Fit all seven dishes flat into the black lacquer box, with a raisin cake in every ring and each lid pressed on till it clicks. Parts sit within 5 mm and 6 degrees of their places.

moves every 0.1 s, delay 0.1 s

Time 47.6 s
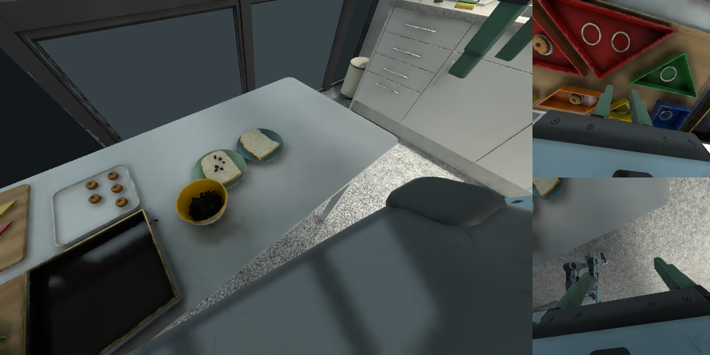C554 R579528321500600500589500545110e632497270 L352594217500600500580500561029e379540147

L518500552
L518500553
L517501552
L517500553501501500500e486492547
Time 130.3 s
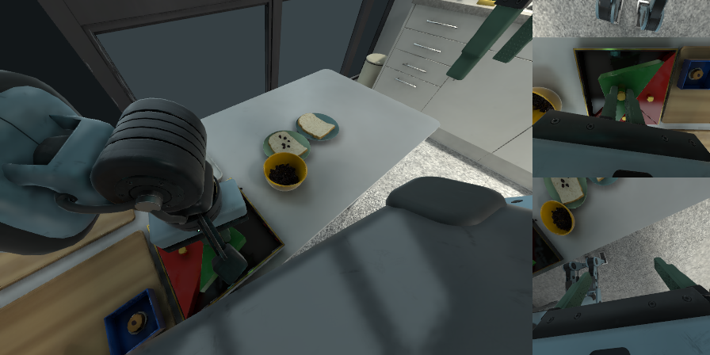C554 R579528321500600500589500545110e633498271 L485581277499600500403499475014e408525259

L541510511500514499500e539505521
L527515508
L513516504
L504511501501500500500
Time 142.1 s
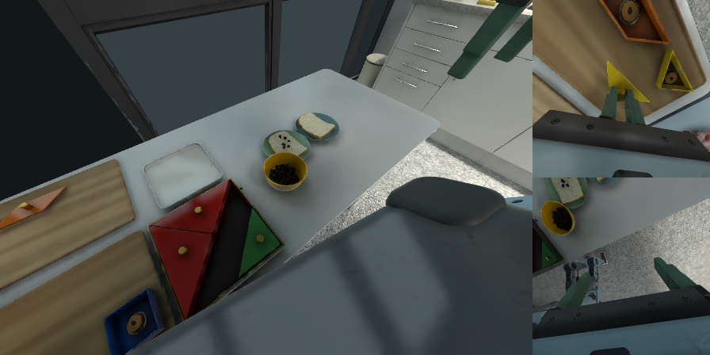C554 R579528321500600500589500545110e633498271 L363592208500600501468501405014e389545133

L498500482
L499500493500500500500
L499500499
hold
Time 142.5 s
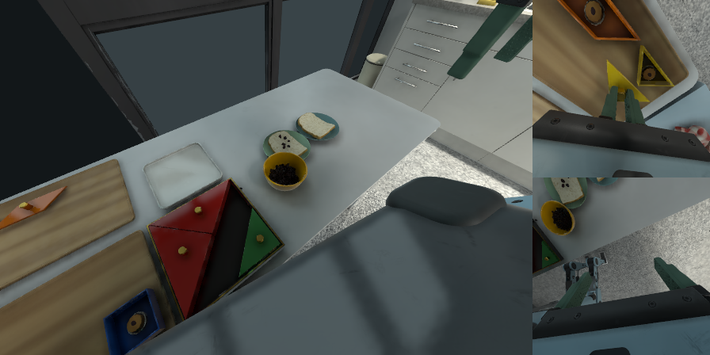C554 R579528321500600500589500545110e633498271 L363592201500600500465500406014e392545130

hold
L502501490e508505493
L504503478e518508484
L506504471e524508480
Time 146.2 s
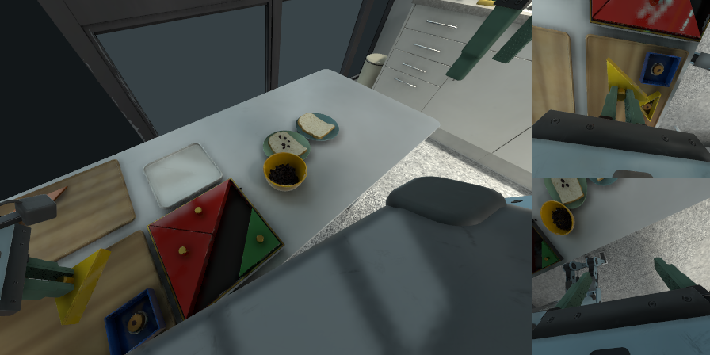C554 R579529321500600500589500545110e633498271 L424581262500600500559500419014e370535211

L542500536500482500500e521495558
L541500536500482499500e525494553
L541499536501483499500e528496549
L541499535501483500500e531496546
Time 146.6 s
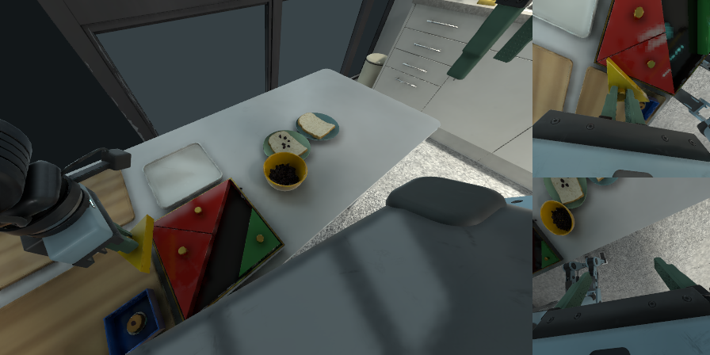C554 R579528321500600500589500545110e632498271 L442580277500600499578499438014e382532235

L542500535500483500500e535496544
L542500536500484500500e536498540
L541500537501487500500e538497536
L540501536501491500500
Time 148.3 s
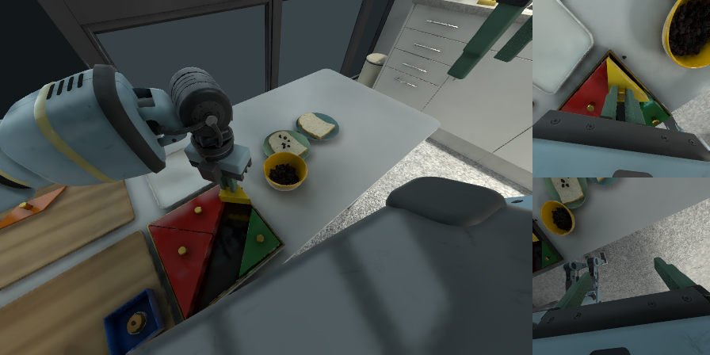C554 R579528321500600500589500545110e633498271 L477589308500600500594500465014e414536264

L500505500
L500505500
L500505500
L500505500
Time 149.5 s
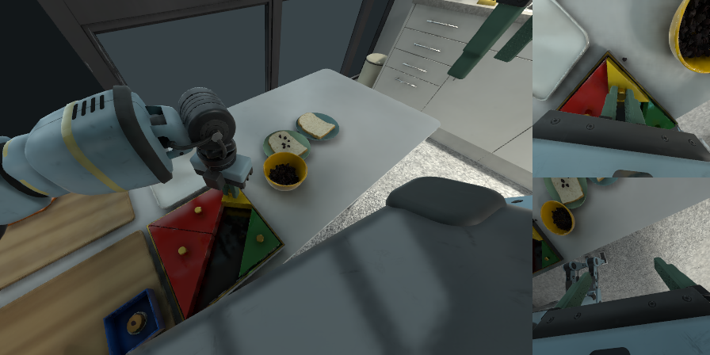C554 R579528321500600500589500545110e632498271 L477596308500600500594500465014e414539264

L500506500
L500505500
L500505500
L500504500
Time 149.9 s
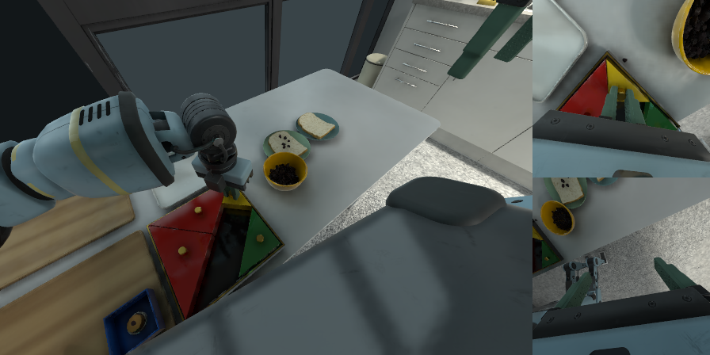C554 R579528321500600500589500545110e633498271 L477598308500600500594500465014e414540264

hold
hold
L500501500
hold
L500500500
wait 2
L500501500500500500520
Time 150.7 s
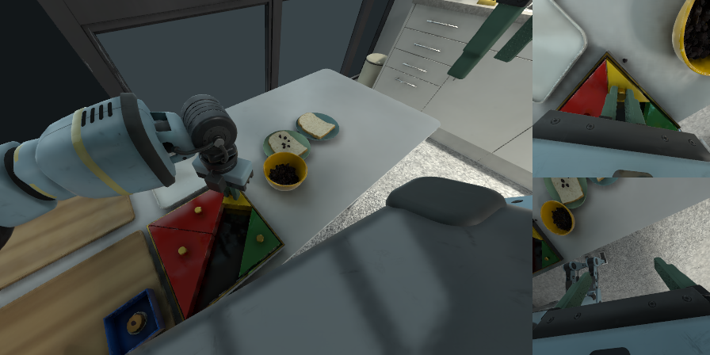C554 R579528321500600500589500545110e632498271 L477598308500600500594500465014e414540264

hold
hold
hold
L500493500
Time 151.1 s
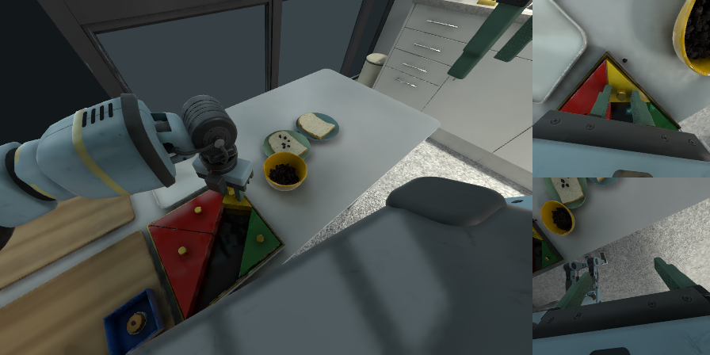C554 R579528321500600500589500545110e632498271 L477598308500600500594500465034e414540264

L500482500
L496473500
L489467498
L477471495
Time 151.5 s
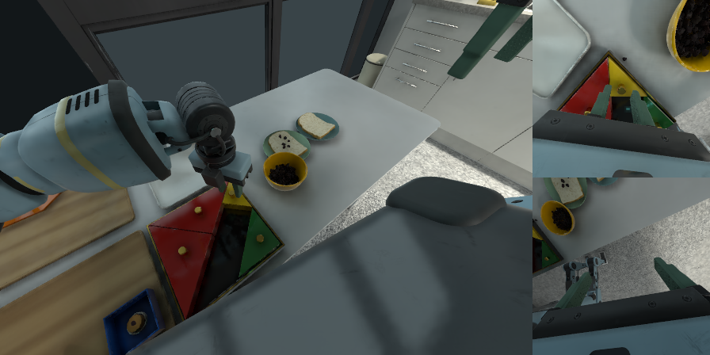C554 R579528321500600500589500545110e632498271 L476590308500600500594500465034e412535263

L462483490500499500500
L452494488500498500500e463494475
L449498487500497500500
L449499487500497500500
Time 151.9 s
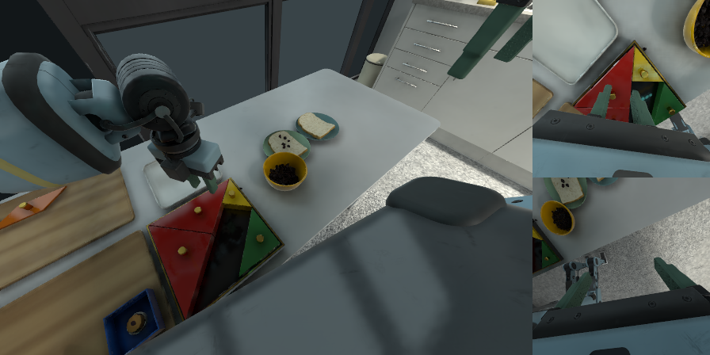C554 R579528321500600500589500545110e633498271 L456583303500600500595500468034e398532253

L448500487500497500500
L448500488499497501500
L449500488499497501500
L449500487500498500500
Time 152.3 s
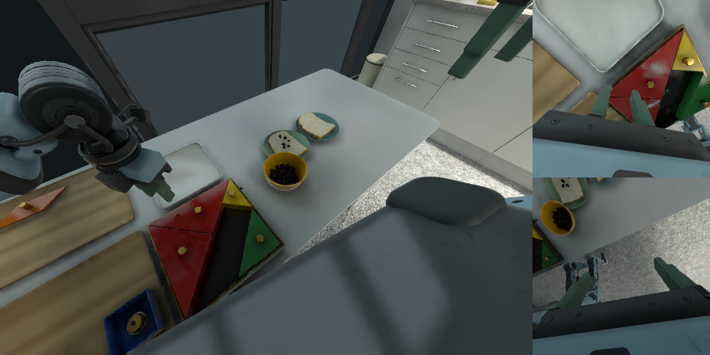C554 R579528321500600500589500545110e633498271 L437583298500600500596500472034e384533239

L448501487500498500500
L449501487500497501500e481498466
L449500488500497501500
L449499488500497500500
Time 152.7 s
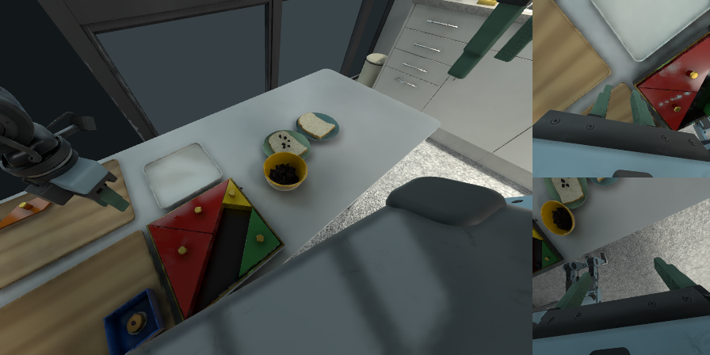C554 R579528321500600500589500545110e633498271 L411583291500600500597500476034e375534223

L448501487499497500500
L448500488500497501500
L449500488500497501500
L449500487500497500500
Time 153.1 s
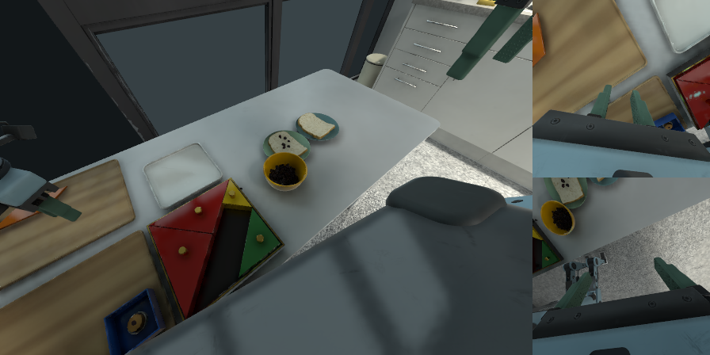C554 R579528321500600500589500545110e633498271 L389583286500600500598500480034e371535211

L448500487500497500500
L448500488500497501500e496498482
L449500488500497501500e498497486
L449500488500497500500e498499491
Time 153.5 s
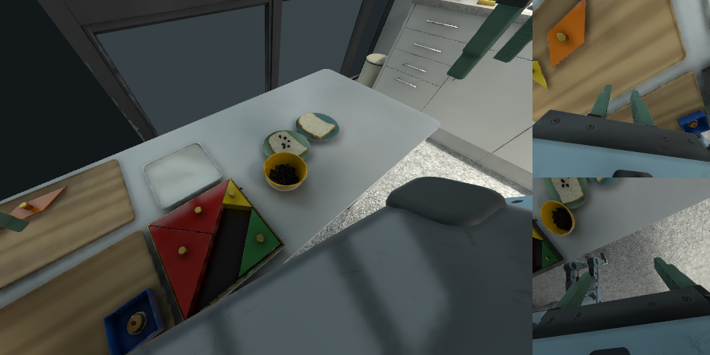C554 R579528321500600500589500545110e633497271 L369583280500600500599500484034e369534203

L449500488500497500500e499499493
L448502486499497501500e500502495
L448498488500497501500e501498499
L449502488500497501500
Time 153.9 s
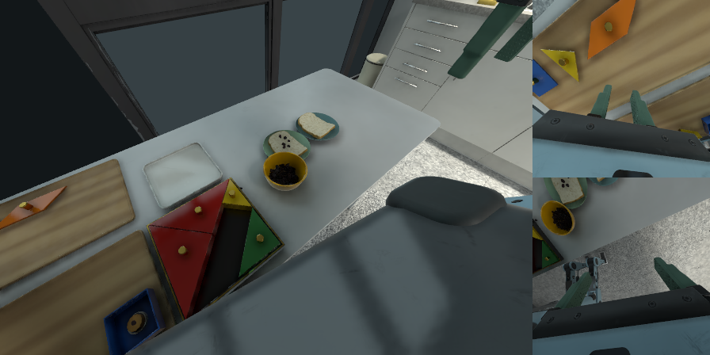C554 R579529321500600501589500545110e633498271 L344584274501600500599499489034e368536202

L449501489
L450500489500499500500
L454500489
L462500492500499501500
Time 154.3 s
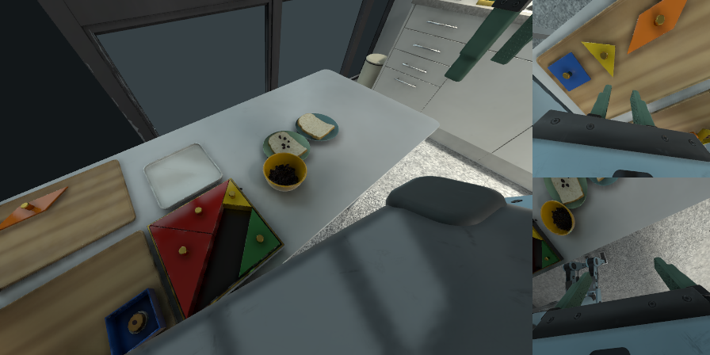C554 R579529321500600500589500545110e633498271 L323584269501600500600499491034e370535209

L472500495
L483500497
L492500499
hold
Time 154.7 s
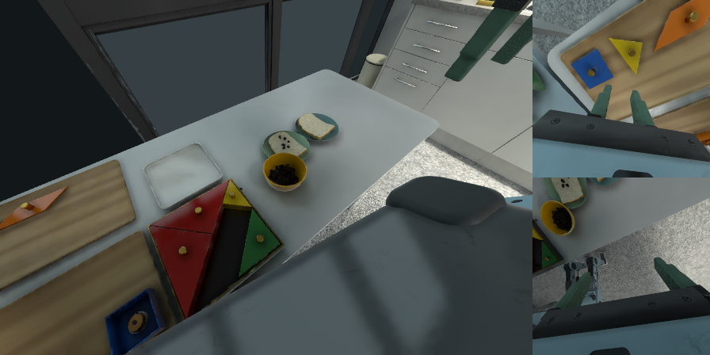C554 R579529321500600500589500545110e633498271 L314584267501600500600499492034e372535216

hold
hold
B499498497
B498492486
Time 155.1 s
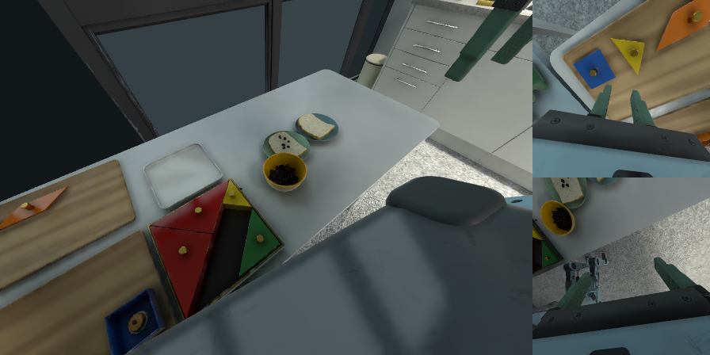C554 R579529321500600500589500545110e633498271 L314584267500600500600500492034e373535217

B495484471
B492477459
B491474455
B492475458
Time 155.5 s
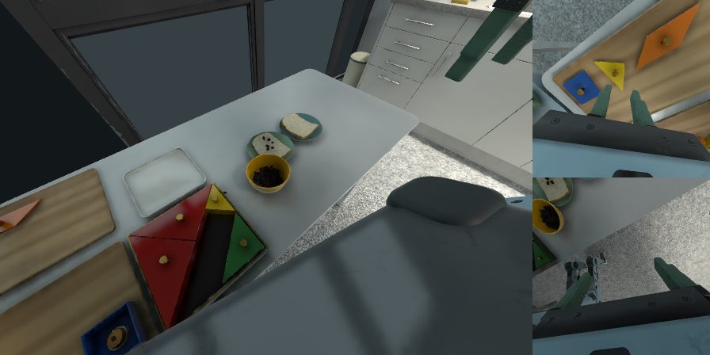C554 R579529321500600500589500545110e632498271 L314584267500600500600500492034e372535216

B494482468
B497491484
hold
hold
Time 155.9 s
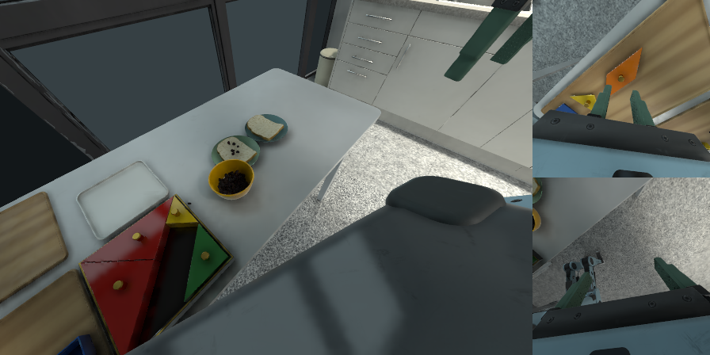C554 R579529322499600500589501546110e632498271 L314584267500600500600500492034e372535216

hold
hold
hold
hold
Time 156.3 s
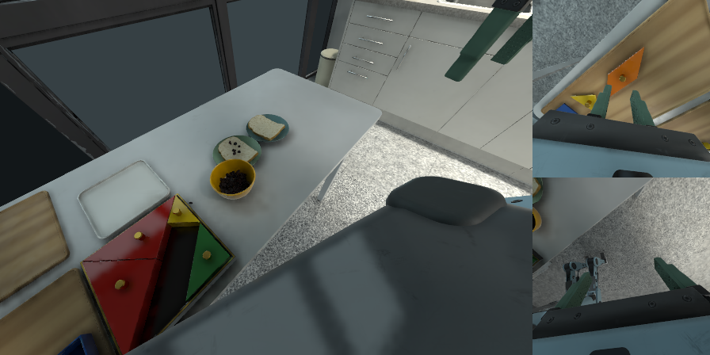C554 R579529321500600500589500545110e633498271 L314584267500600500600500492034e372535216

hold
L500508500
L500516500
L500523499
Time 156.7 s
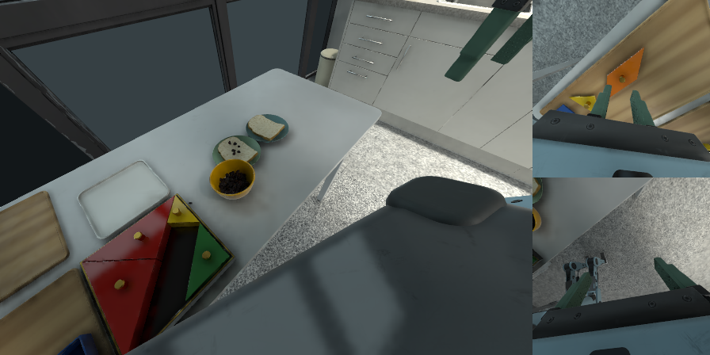C554 R579529321500600500589500545110e633498271 L314587267500600500600500492034e372536216

L499526499
L499523499
L500516500
hold
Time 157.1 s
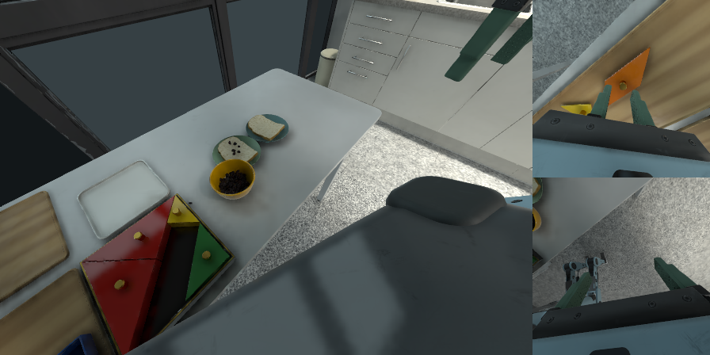C554 R579529321500600500589500545110e633498271 L314597267500600500600500492034e372541216

L500502500
hold
hold
L501508500
L503515500
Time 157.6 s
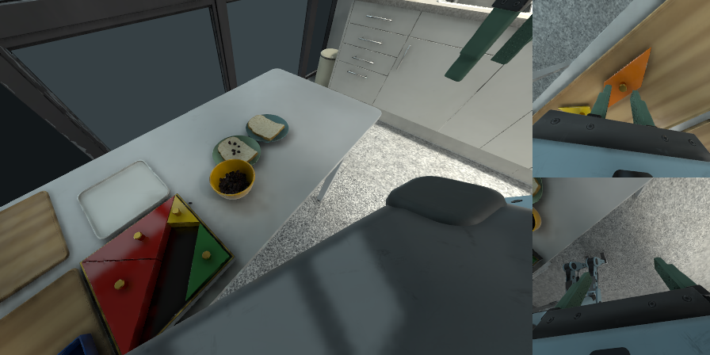C554 R579529321500600500589500545110e633498271 L314598267500600500600500492034e372541216

L502517500
L501515500
hold
L500503500
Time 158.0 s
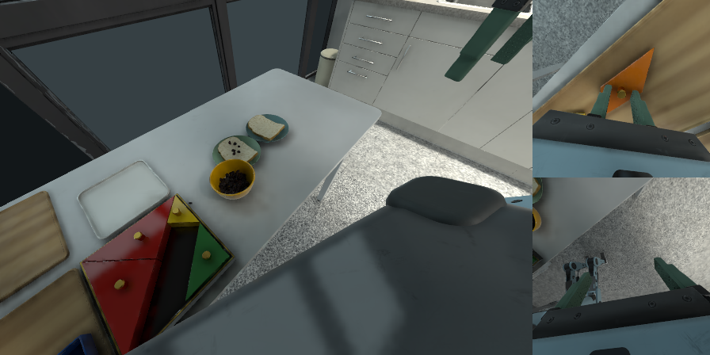C554 R579529321500600500589500545110e633498271 L315604267500600500600500492034e372544215

hold
L500500500
L500500500500500500466
hold
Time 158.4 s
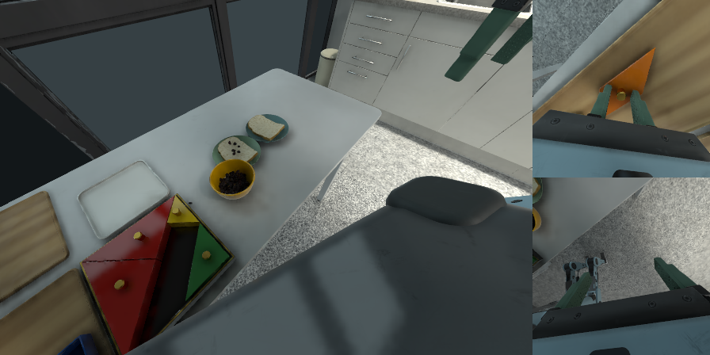C554 R579529321500600500589500545110e633498271 L315604267500600500600500492026e372544215

L500500500
hold
L500498500
L500488500
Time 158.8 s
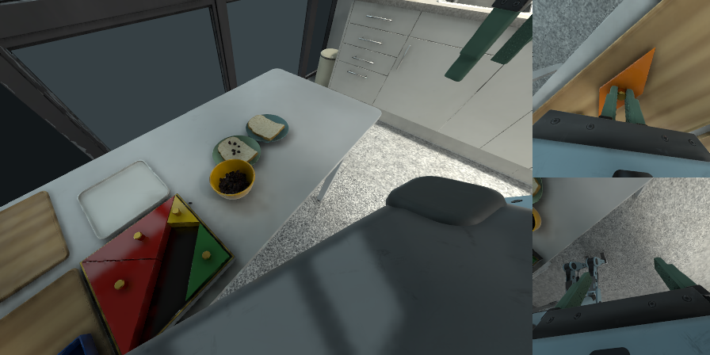C554 R579529321500600500589500545110e633498271 L315604267500600500600500492015e372544215

L501478498
L507475491
L514477483
L520483474
